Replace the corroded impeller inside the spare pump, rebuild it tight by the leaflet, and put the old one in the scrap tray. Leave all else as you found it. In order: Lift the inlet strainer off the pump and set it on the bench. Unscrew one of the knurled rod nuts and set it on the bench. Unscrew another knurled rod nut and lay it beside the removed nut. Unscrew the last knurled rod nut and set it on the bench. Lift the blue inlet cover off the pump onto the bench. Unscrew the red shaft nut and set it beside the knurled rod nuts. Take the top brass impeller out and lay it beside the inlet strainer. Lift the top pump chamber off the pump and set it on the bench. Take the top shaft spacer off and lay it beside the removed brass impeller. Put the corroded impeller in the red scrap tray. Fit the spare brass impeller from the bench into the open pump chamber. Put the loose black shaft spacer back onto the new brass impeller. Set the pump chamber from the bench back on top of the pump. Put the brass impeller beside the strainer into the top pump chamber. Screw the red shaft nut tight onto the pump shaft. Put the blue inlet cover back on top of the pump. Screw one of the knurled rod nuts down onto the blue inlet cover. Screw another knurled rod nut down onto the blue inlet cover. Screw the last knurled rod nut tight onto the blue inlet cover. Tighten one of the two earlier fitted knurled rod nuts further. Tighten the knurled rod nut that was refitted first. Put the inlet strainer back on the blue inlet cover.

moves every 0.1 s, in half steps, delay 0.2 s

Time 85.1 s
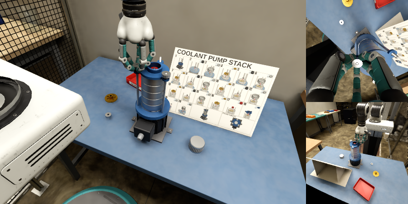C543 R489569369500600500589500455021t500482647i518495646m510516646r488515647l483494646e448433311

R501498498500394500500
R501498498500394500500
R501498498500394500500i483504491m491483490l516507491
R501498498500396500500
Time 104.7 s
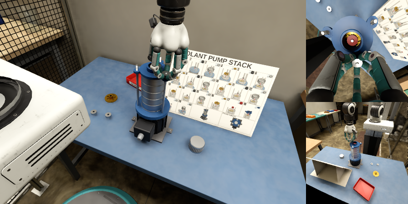C543 R512570360500600500593500463022t500482646i518495646m511516646r488515645l483493645e458435312

R501500498501394498500i484503491r511488491
R501498498503394500500
R501500498500394500500
R500500500500394500500
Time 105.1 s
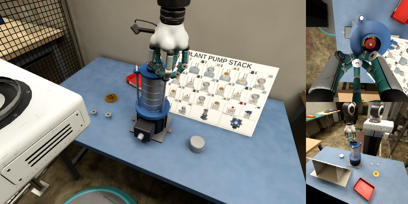C543 R512570359500600500595500531022t500482646i518495646m511516646r488515645l483493645e458435312

R500498500500394500500
R500498500501396498500
R498500499501394498500
R498500499500394500500
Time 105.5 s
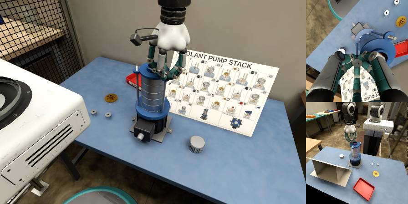C543 R512569359499600500544500590022t500482646i518494646m512516646r489516645l482494645e458435312

R498500499500394500500
R498500499502394501500
R498498499502394501500
R498500499501394498500
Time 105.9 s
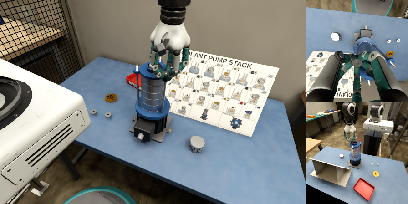C543 R512569359500600500458500591022t500482646i518494646m512515646r489516645l482494645e458435312

R498500499501394498500
R498498499500396500500
R498500499500396500500
R498500499500402500500
